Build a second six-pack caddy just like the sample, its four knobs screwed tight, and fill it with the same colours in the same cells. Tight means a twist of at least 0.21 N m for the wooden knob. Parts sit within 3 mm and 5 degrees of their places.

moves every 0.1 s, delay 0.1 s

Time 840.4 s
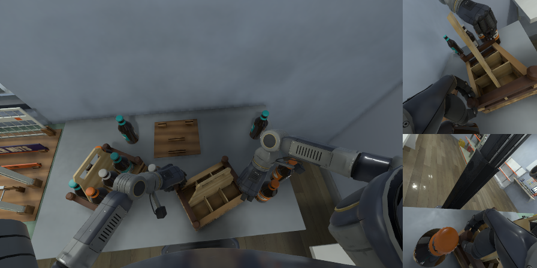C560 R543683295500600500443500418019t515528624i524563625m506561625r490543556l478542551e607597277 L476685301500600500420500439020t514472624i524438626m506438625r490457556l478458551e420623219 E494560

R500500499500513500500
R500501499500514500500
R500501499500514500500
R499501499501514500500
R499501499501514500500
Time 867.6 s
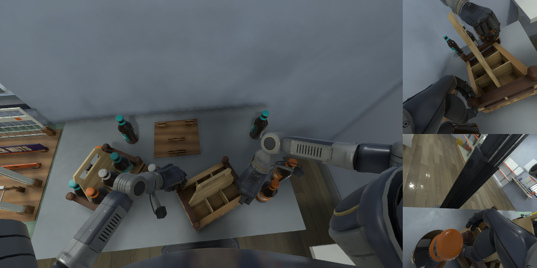C560 R543685294499600500457499410039t515520624i524573626m506574625r490540566l479539560e604590289 L476685301500600500420500439020t515472625i524438626m506438625r490457556l478458551e420623219 E494560

R499500499500463499500e473498534
R499500499500477500500e483498520
Lt501488497
Lt501486496i498511496m500504498
Lt502484496i497512496m500505498
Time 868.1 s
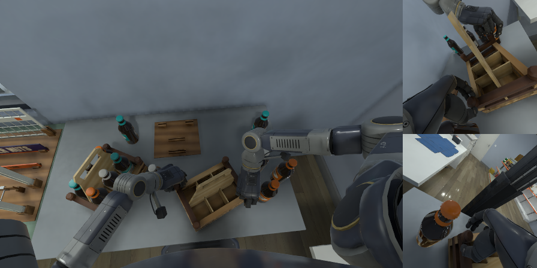C560 R542685294499600499492499400039t515520624i524573626m506574625r490540566l479539560e597590298 L476686301500600500420500439019t515472624i524438626m506438625r490457556l478458551e420622219 E494560

Rt500504500i500495500m500496500 Lt502489498i498510497m500503499
Ri500494500m500495500 Lt502489497
Rt500504500i500494500m500495500
Rt500504500i500494500m500495500
R500499499i500494500m500495500
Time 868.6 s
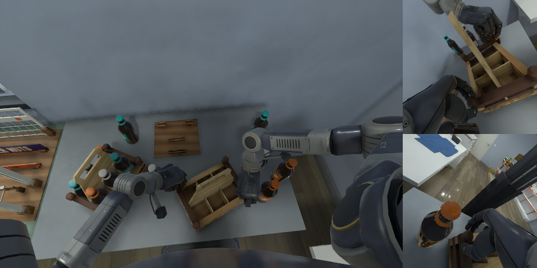C560 R542685294499600499491499400029t515524624i524567626m506569625r490540566l479539560e597590298 L476686301500600500420500439019t515472624i525438626m506438625r490457556l478458551e420623219 E494560

Rt500504500i500494500m500495500
Rt500504500m500495500
Rt500499500i500499499m500495500
R500500500500501500500m500495500
R500500500500506500500t501506499i499495499m500498499
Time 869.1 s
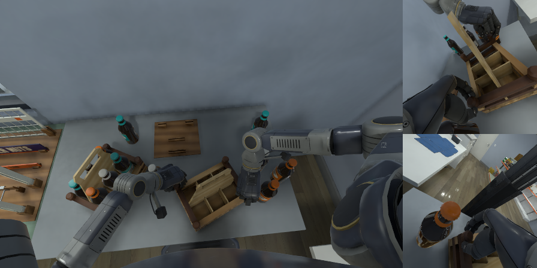C560 R542685294499600499491499400023t515525624i524563625m506562626r490540566l479539560e598590298 L476686301500600500420500439020t515472624i524438626m506438625r490457556l478458551e420622219 E494560

R500500500500512500500t501513497i499492498m500497497r500501498l500500498
R500500499500515500500t502516496i499491498m500495497r500500497
R500499499500515500500t502513497i499492498r500500497l501500497
R499499498500515500500t504513497r500500497
R500499498501515500500r500500497l501501497
